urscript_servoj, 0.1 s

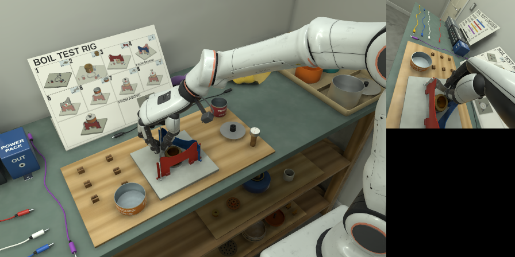R joints -18 8 115 38 40 -91, 556 272 951, 7 2 -100, 48 88 5, 0, tips 22 56 176, 34 74 178, 9 75 178, -15 61 79, -31 60 72. Torso joints 463. Base. Camera -64 503 1629, 64 -35 -68, -49 -87 0
servoj([-0.3074, 0.1459, 2.0040, 0.6635, 0.6911, -1.5804])
rq_move(255)
set_thumb([0.022, 0.056, 0.176])
set_index([0.034, 0.074, 0.178])
set_middle([0.009, 0.075, 0.178])
set_ring([-0.015, 0.061, 0.079])
set_little([-0.031, 0.060, 0.072])
set_torso([0.463])
set_base([0.000, 0.000, 0.0000])

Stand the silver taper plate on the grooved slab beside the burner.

servoj([-0.3079, 0.1469, 2.0097, 0.6781, 0.6881, -1.5909])
set_thumb([0.023, 0.068, 0.172])
set_index([0.032, 0.067, 0.175])
set_middle([0.008, 0.069, 0.175])
set_ring([-0.015, 0.062, 0.079])
set_little([-0.031, 0.059, 0.072])
